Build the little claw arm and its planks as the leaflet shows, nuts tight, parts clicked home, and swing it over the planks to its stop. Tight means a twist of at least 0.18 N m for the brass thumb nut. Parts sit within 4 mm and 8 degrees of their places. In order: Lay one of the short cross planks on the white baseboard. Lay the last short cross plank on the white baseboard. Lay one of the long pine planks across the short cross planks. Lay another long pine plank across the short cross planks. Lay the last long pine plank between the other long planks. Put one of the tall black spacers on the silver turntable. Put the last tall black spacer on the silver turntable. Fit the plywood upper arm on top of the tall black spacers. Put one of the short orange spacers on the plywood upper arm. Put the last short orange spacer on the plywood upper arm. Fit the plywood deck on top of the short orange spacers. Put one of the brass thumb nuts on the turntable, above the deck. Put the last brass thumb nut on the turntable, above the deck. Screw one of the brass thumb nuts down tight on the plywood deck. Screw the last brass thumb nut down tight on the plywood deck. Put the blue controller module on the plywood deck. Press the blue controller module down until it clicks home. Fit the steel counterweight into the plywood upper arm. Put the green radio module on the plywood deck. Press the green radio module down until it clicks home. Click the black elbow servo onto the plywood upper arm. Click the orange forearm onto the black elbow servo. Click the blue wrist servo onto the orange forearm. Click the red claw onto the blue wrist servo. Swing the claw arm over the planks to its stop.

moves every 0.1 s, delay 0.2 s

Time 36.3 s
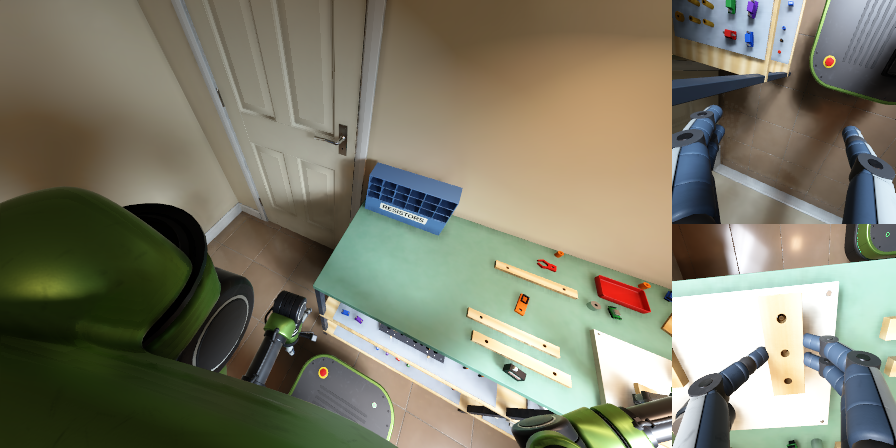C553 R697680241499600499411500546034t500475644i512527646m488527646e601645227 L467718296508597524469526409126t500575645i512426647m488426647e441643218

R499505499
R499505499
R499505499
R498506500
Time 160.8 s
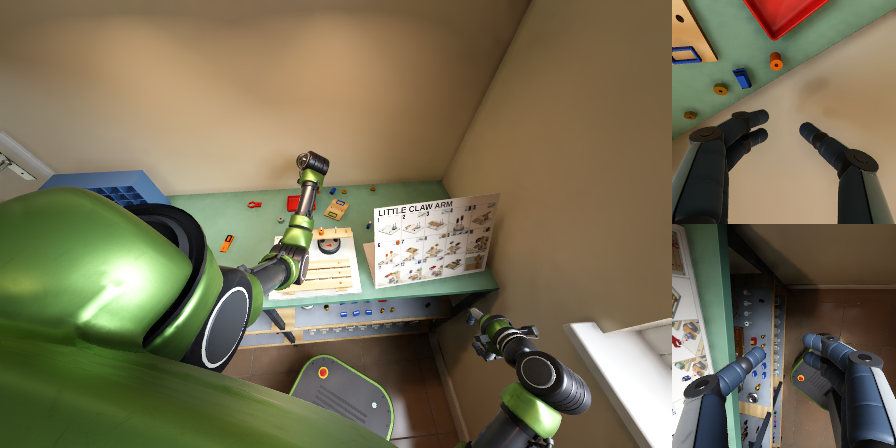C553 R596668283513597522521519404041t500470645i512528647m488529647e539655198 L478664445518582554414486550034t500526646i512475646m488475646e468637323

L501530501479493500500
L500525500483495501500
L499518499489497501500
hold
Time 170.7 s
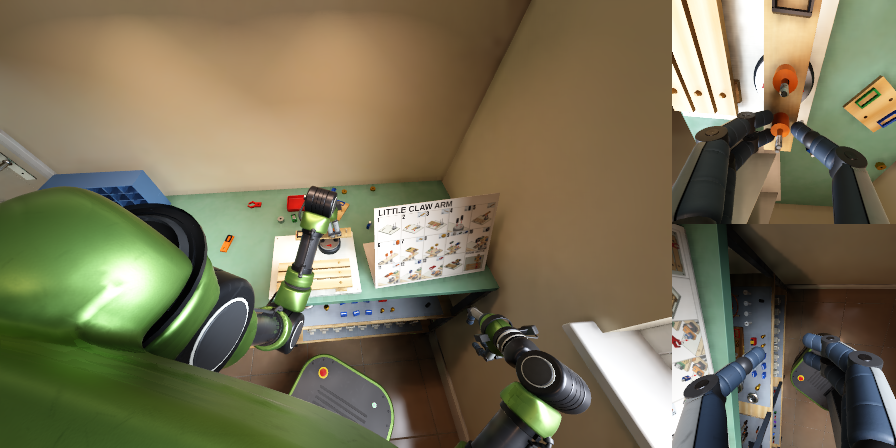C553 R596668283513597522521519404041t500470645i512528647m488529647e539655198 L499664370519598502491500600021t500518646i512478646m488481647e464656284

Li500501501
L500497499t500504500i500498500m500496500
L500485500499497501500t500512500i500489500m500488500
L500471502499494501500t500520500i500480500m500481500
L501459512498489502500t500525500i500475500m500475500
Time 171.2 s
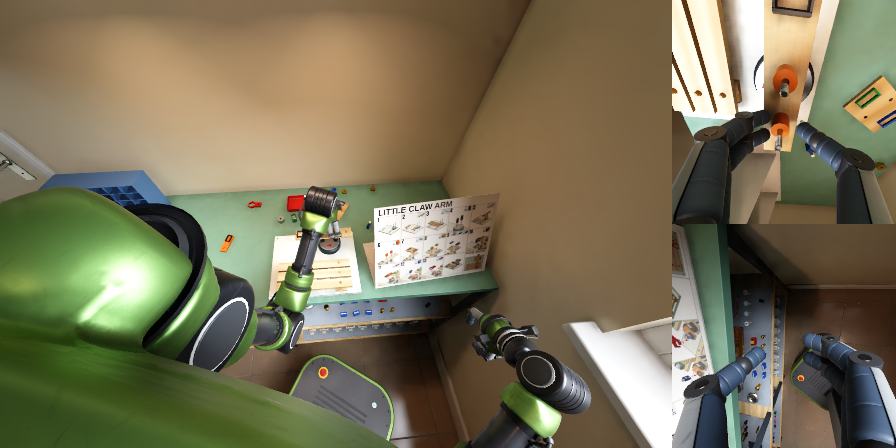C553 R596668283513597522521519404041t500470645i512528647m488529647e539655198 L499664370519598501491500600031t500525646i512477647m488476647e464655284

L501456523497484503500t500525499i500474499m500475499
L501462538496480504500t500517499i500482499
L501472548496478504500
L501484555496478504500
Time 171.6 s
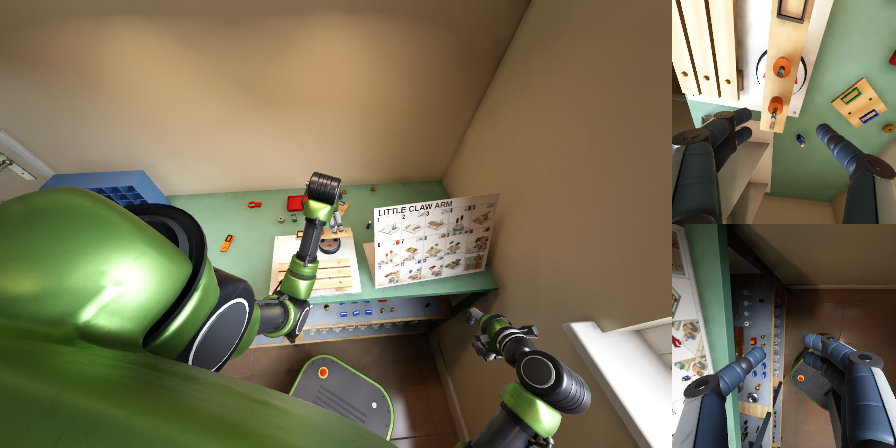C553 R596668283513597522521519404041t500470645i512528647m488529647e539655198 L500651375517599502477502597086t500552646i512449647m488449647e471650299

L501491558497478504500
L501497558498479504500
L502503557498479504500
L502515553499479505500
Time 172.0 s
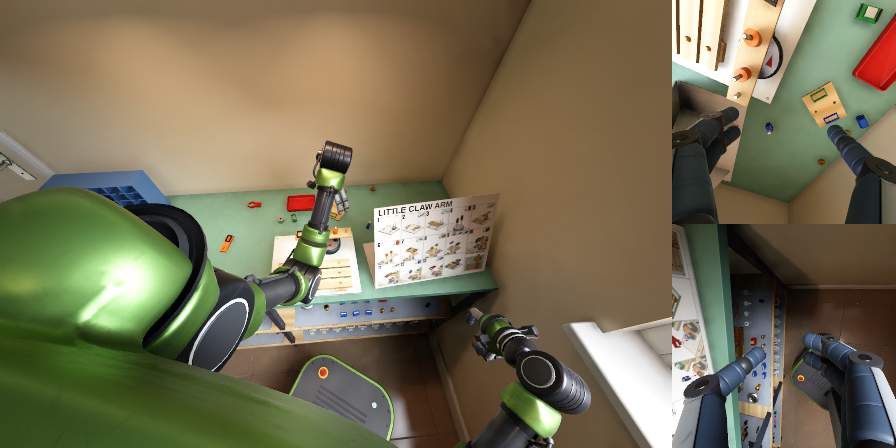C553 R596668283513597522521519404041t500470645i512528647m488529647e539655198 L500646394512599500453506588097t500558645i512443646m488444646e477640316

L501528547499478505500
L500541536499478505500
L500550525500478504500
L500556514500478504500
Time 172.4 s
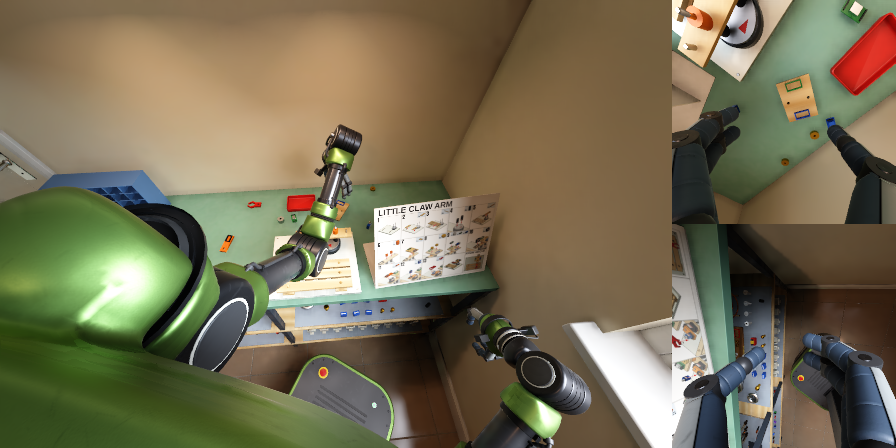C553 R596668283513597522521519404041t500470645i512528647m488529647e539655198 L500652412506600499432505573097t500558645i512443646m488444646e481630327

L501558506500479504500
L501551502501483504500
L500541500501488503500
L499525499
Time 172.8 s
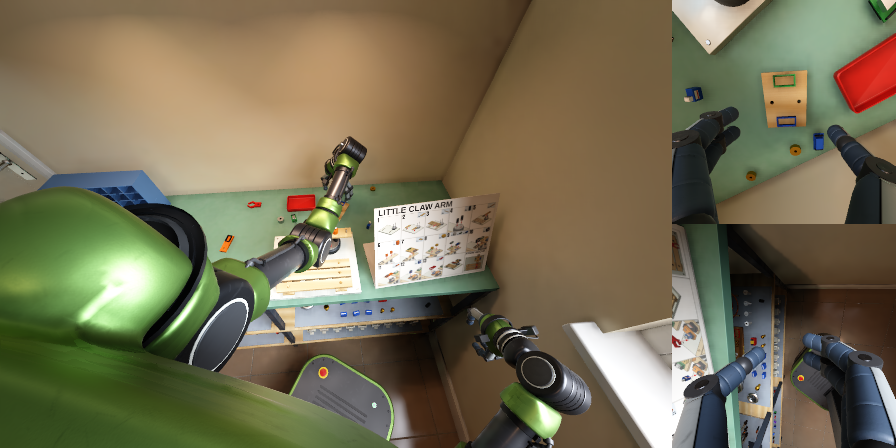C553 R596668283513597522521519404041t500470645i512528647m488529647e539655198 L500670418502600499415502553097t500558645i512443646m488444646e483627329

L499511498500497500500
hold
hold
hold
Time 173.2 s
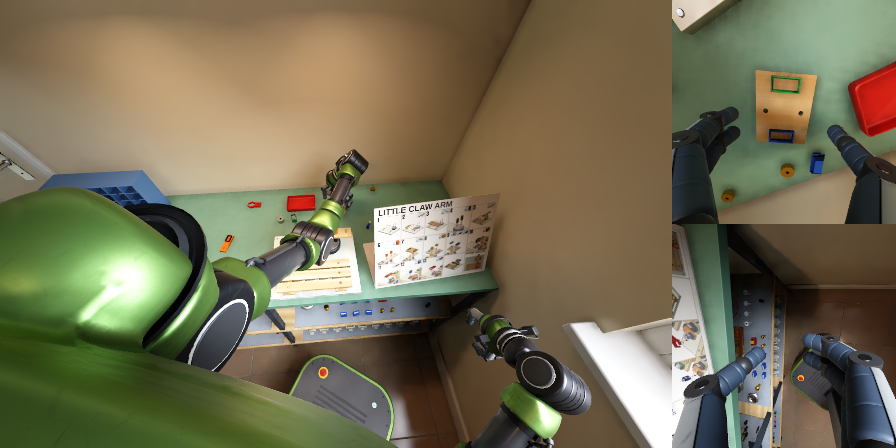C553 R596668283513597522521519404041t500470645i512528647m488529647e539655198 L500679418500600500411500546097t500558645i512443646m488444646e483627330

L500511499
L500522498501499500500
L500528498
L500525498
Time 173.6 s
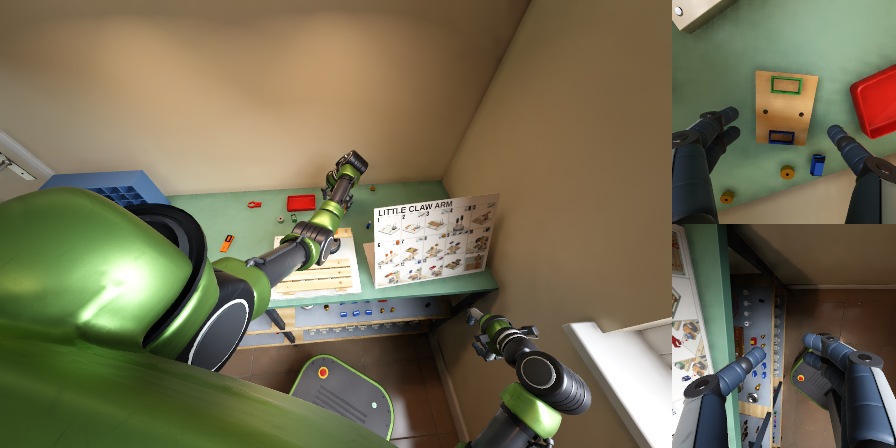C553 R596668283513597522521519404041t500470645i512528647m488529647e539655198 L500682418500600500411500545097t500558645i512443646m488444646e483627330

L500519499
L500514499
L499508499
hold
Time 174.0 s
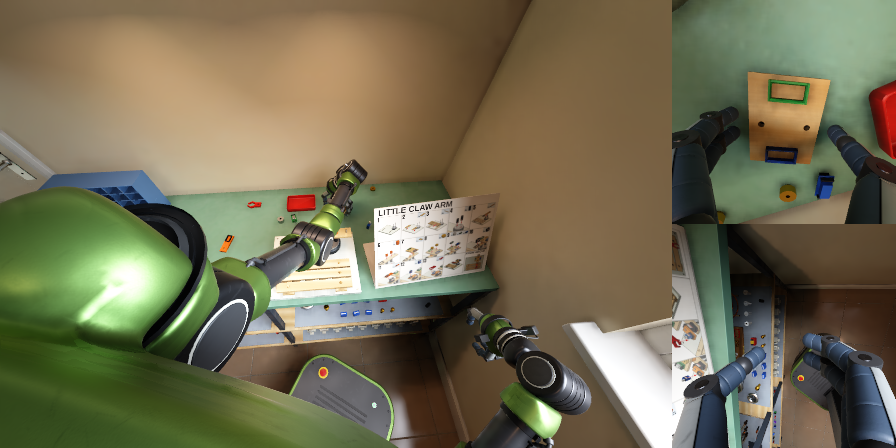C553 R596668283513597522521519404041t500470645i512528647m488529647e539655198 L500690417500600500411500545097t500558645i512443646m488443646e483627330

hold
Lt500495500i500506500m500506500
Lt500494500
Li500507501m500507501
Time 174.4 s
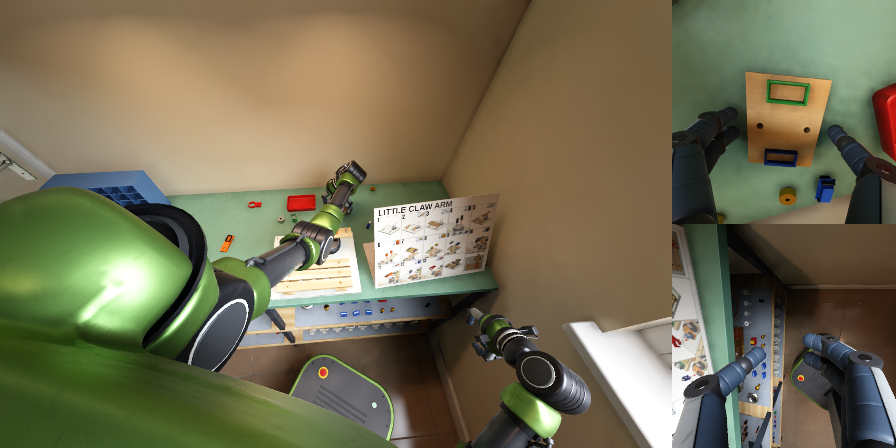C553 R596668283513597522521519404041t500470645i512528647m488529647e539655198 L500690418501600500411501545098t500558645i512442646m488443646e483627330

Lt500494501i500507501m500507501
Lt500493501i500507501m500507501
hold
L499504498i500506500m500506500
Lt500495500i500506500m500506500
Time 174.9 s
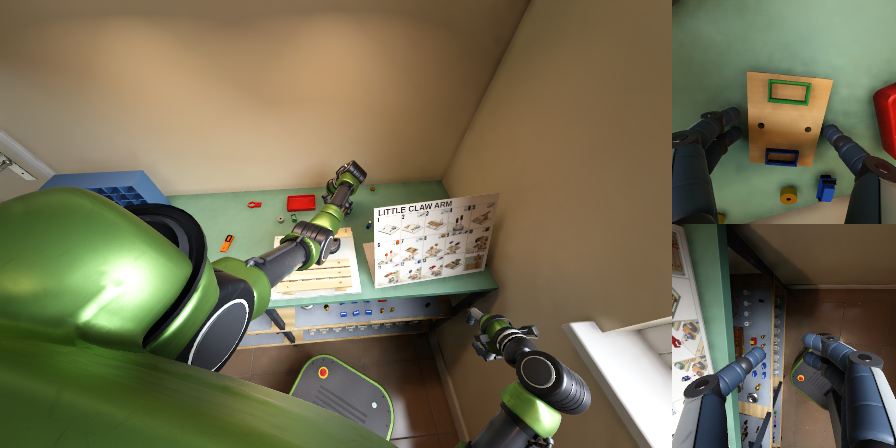C553 R596668283513597522521519404041t500470645i512528647m488529647e539655198 L500690418500600501411500545085t500551646i512447646m488449646e483627330

Li500506501
Lt500495500i500507501m500506501
Lt500495500m500507501
Lt500495500
Lt500495500
Lt500499500
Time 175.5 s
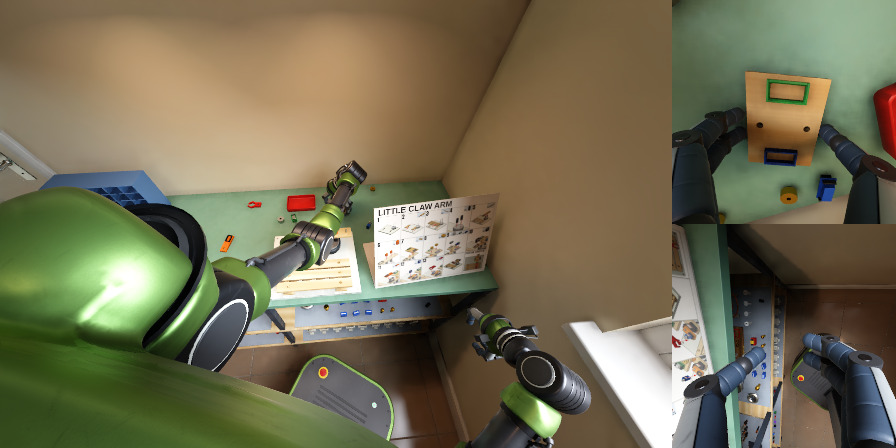C553 R596668283513597522521519404041t500470645i512528647m488529647e539655198 L501690418501600500411500545079t500547645i512450646m488452646e483627330

Lm500501500
Lt500498500i500502500
Lt500491500i500507501m500507501
Lt500484499i500512500m500512500
Lt500480498i500517500m500517500
Lt500483498
Lt500482498i500518500m500520499
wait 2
L499499499
L499494499500501500500
L500491499501508500500
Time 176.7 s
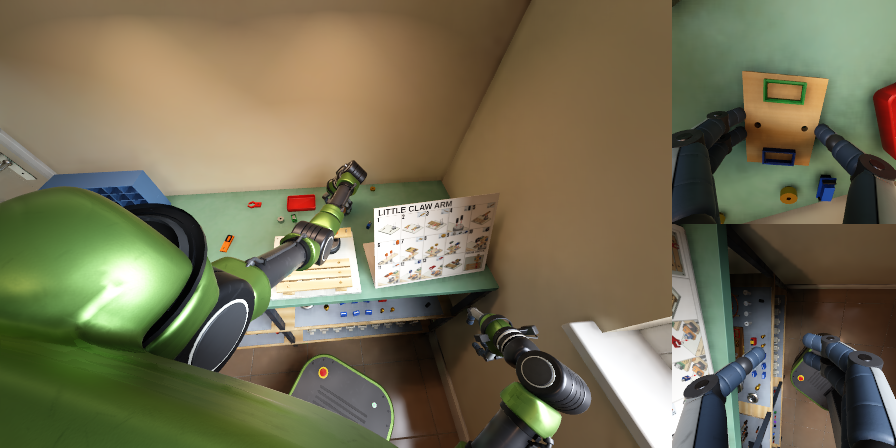C553 R596668283513597522521519404041t500470645i512528647m488529647e539655198 L501690418501600500411500545074t500543645i512451646m488452646e483627330

L500491499501516500500
L500495498500521500500t500482496i500515498m500516498
L501495498500523500500
L501498498500524500500
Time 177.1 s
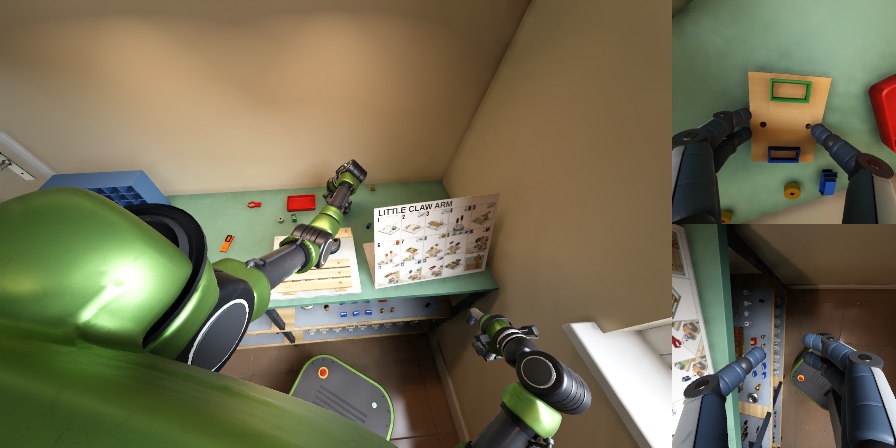C553 R596668283513597522521519404041t500470645i512528647m488529647e539655198 L501688417501600501416500555065t500539645i512457647m488458647e482630327

L501499498500524500500
L501499498500524500500
R500500499 L501499498501524499500
L501499498501524499500
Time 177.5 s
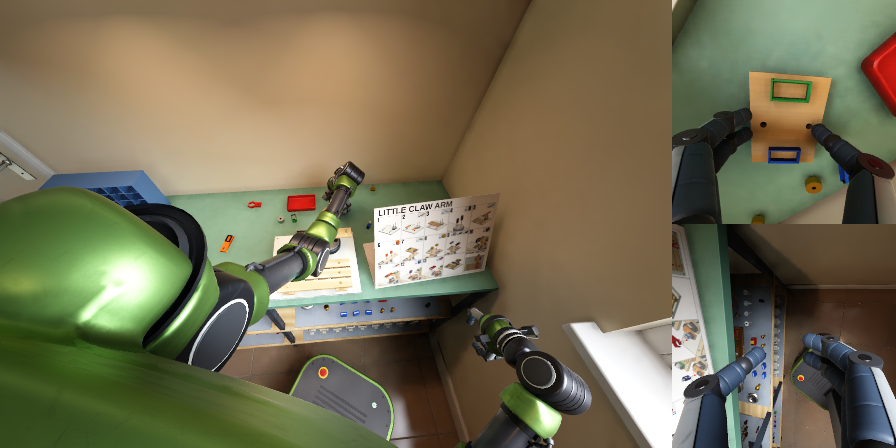C553 R596668283513597522521519404041t500470645i512528647m488529647e539655198 L501687417500600500435500576064t500539645i512458647m488458646e480634323

L501499498501523500500
L501499498500523500500
L501499498500523500500
L500499498500524500500
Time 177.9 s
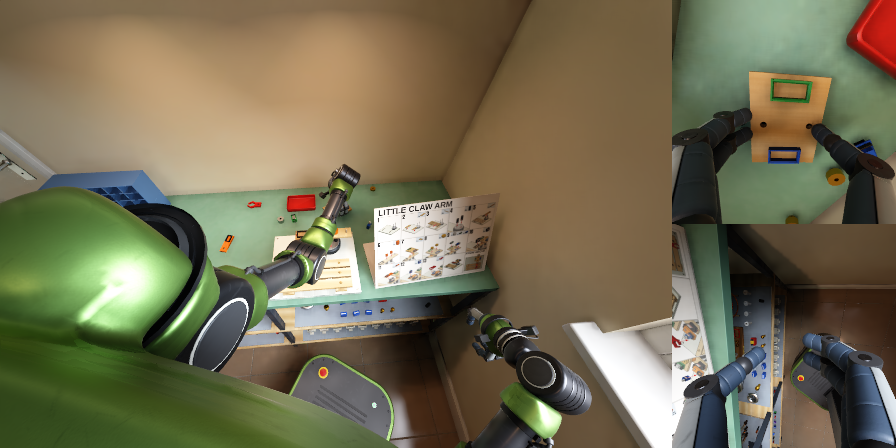C553 R596668283513597522521519404041t500470645i512528647m488529647e539655198 L502687417501600500459500591064t500539645i512458647m488458646e478638320

L500498498501524499500
L501499498500524499500
L501500498500522500500
L501501499500515500500
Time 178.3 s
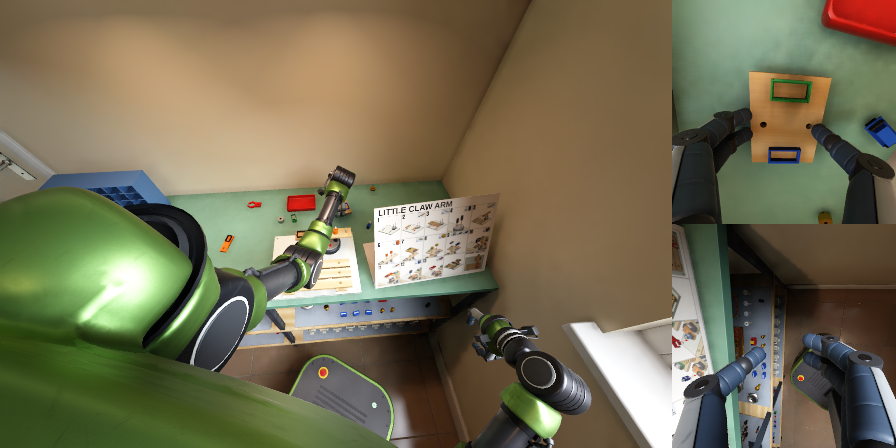C553 R596668283513597522521519404041t500470645i512528647m488529647e539655198 L502687416501600500486500599064t500539645i512458647m488458646e475640317

L500503499
L500505499
L500505498500501500500
L500504499
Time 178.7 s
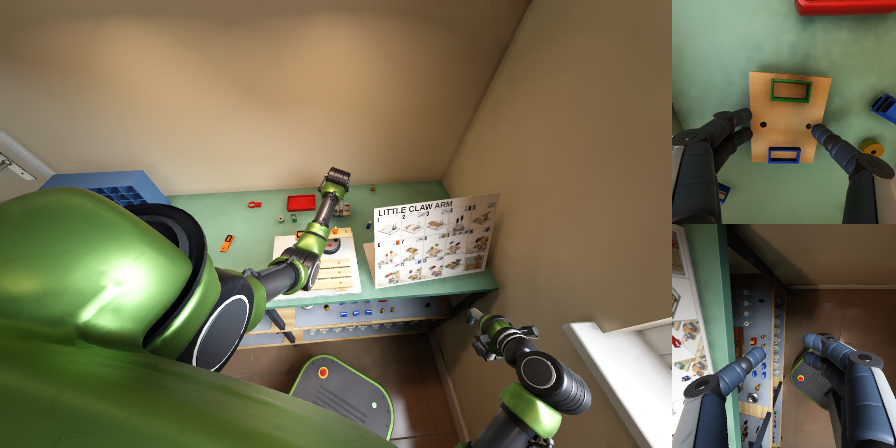C553 R596668283513597522521519404041t500470645i512528647m488529647e539655198 L502688416501600500503500600064t500539645i512458647m488458646e474640317

hold
hold
hold
L499490499t500491499i500507500m500508500
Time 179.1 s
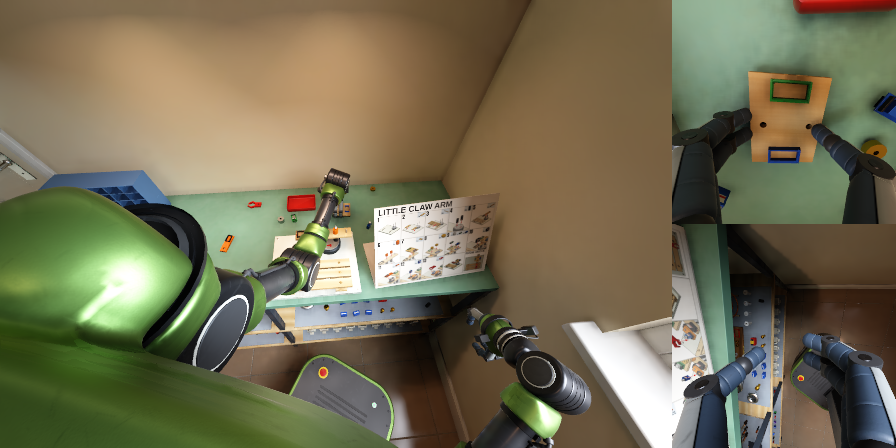C553 R596668283513597522521519404041t500470645i512528647m488529647e539655198 L502689417501600501503499600064t500539645i512457647m488458646e474640317

L499478499500500500500t500501500i500501500m500501500
L500475500t500502500i500499500m500499500
Lt500503500i500497500m500497500
L500494498t500507500i500494500m500494500
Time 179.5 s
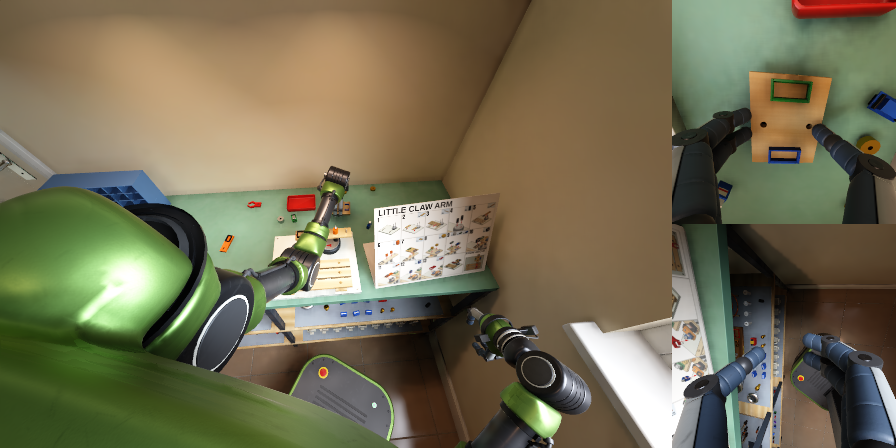C553 R596668283513597522521519404041t500470645i512528647m488529647e539655198 L502684416501600501503499600066t500540645i512457647m488457647e474640317

Lt500515501i500486500m500486500
Lt500522501i500480500m500480500
Lt500525500i500479500m500479500 B500499500
Lt500518500i500485500m500484500 B504494500
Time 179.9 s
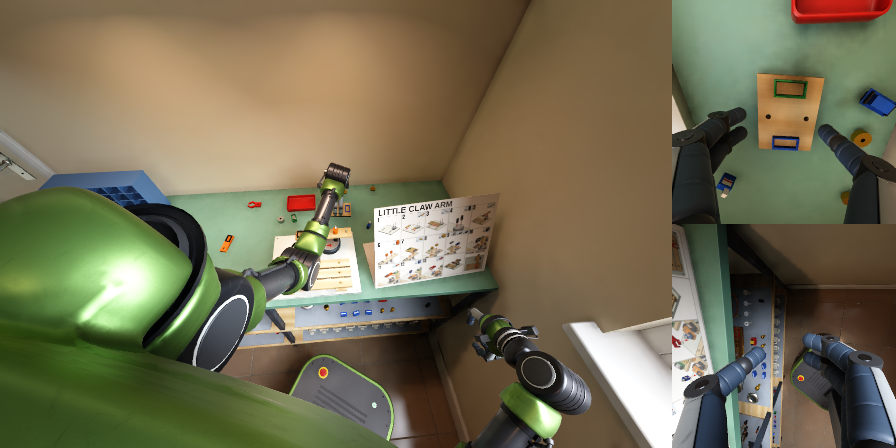C553 R596668283513597522521519404041t500470645i512528647m488529647e539655198 L502682416501600501503499600092t500554646i512444647m488445647e474640317

B508486501
B510483501
Li500499500 B506489500
hold
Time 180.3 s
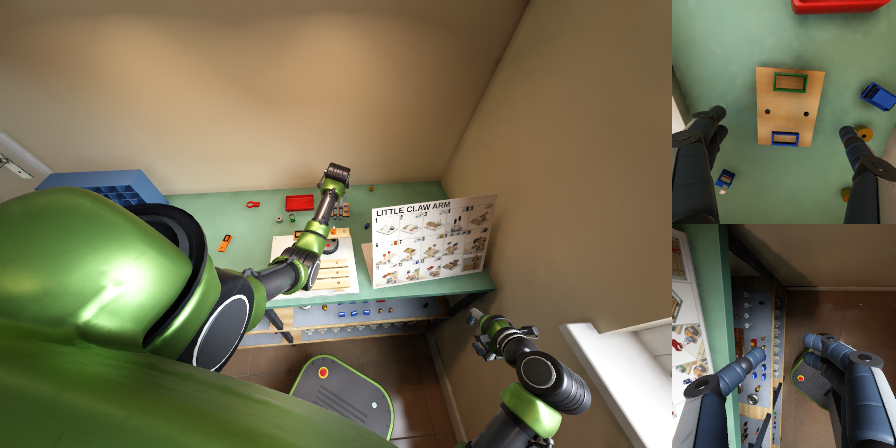C553 R597668283513597522521519404041t500470645i512528647m488529647e540655198 L503682416501600500503500600126t500572646i512429647m488429647e475640317

hold
hold
hold
hold
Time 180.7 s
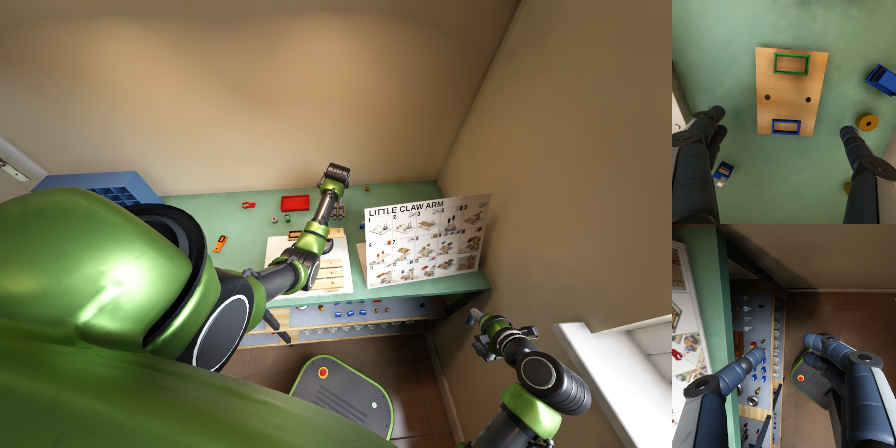C553 R596667283513597522521519404041t500470645i512528647m488529647e539655198 L502682416501600501503499600126t500572646i512429647m488429647e475640317

hold
hold
hold
hold
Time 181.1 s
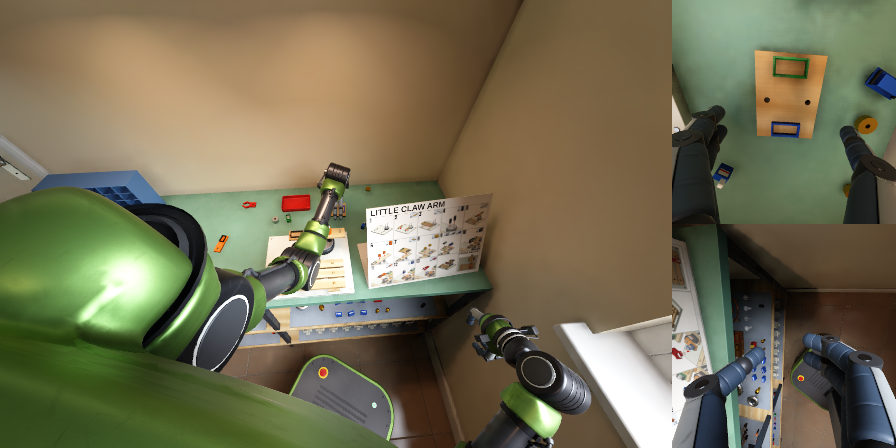C553 R596668283513597522521519404041t500470645i512528647m488529647e538655198 L502682416501600500503499600126t500572646i512429647m488429647e474640317

hold
hold
hold
L499498499500492500500
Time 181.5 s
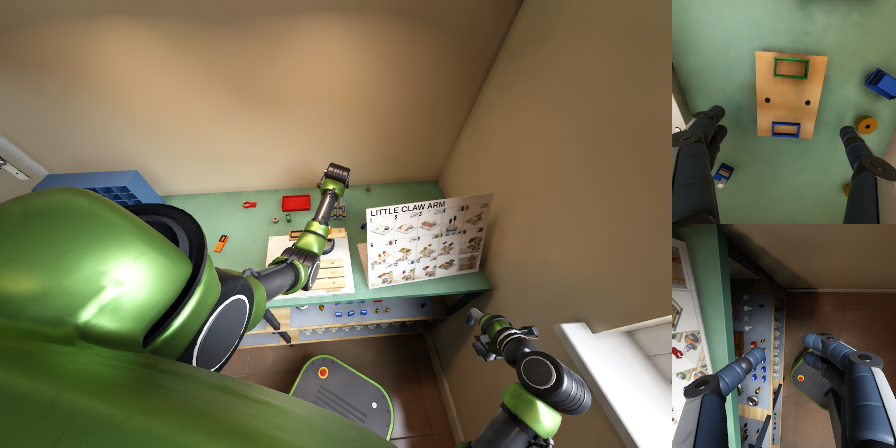C553 R596668283513597522521519404041t500470645i512528647m488529647e539655198 L502682416501600501503499600126t500572646i512429647m488429647e474640317

L498497499500484500500
L497496499500476500500
L497496499500471500500
L496496500500469500500
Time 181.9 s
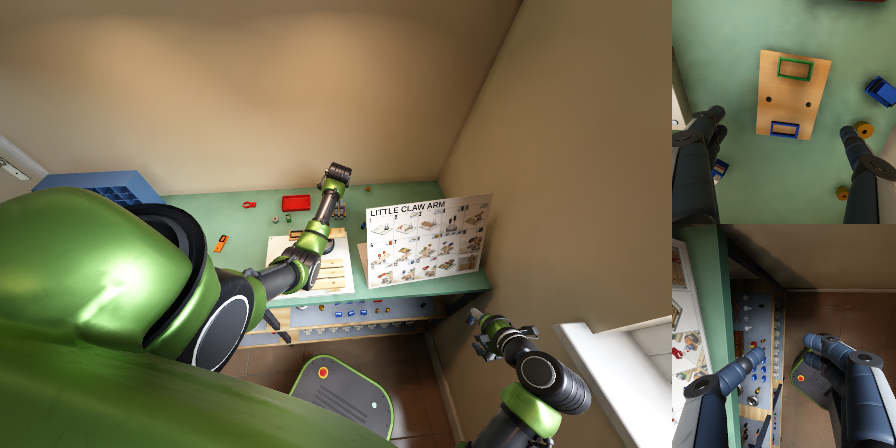C553 R596668283513597522521519404041t500470645i512528647m488529647e539655198 L502682416501600500489500599126t500572646i512429647m488429647e475639318

L496495500500468500500
L496495500500468501500
L496495500499467501500
L496495499499467501500
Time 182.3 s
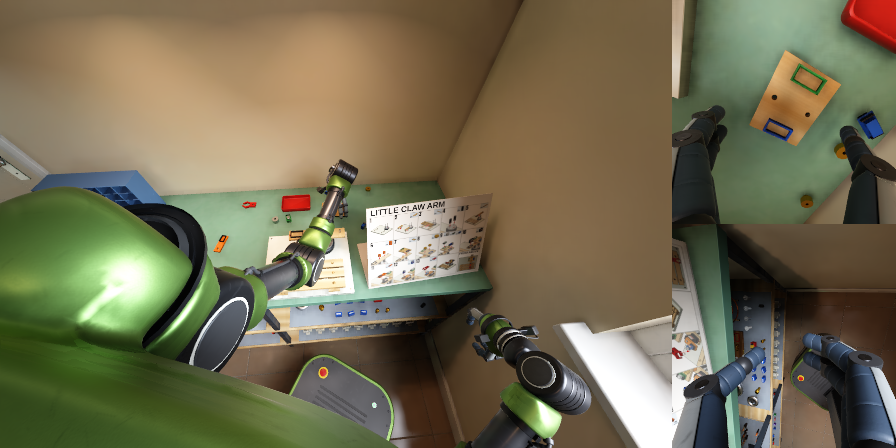C553 R596668283513597522521519404041t500470645i512528647m488529647e539655198 L501681417501600501453500588126t500572646i512429647m488429647e478637320

L496495500500467500500
L497495499500468500500
L496495499500468500500
L496495499499468501500
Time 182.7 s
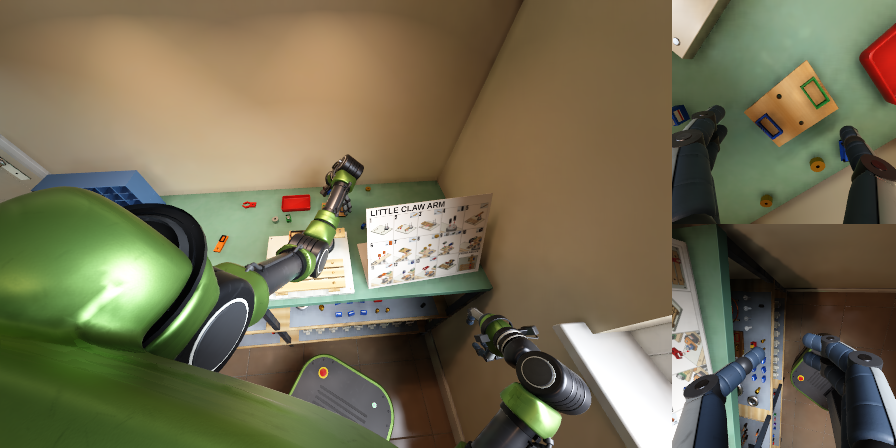C553 R596668283513597522521519404041t500470645i512528647m488529647e539655198 L499679417501600501422500563126t500572646i512429647m488429647e481632325

L495496499499468501500
L496496500500468501500
L495497500500469500500
L495499500500474500500
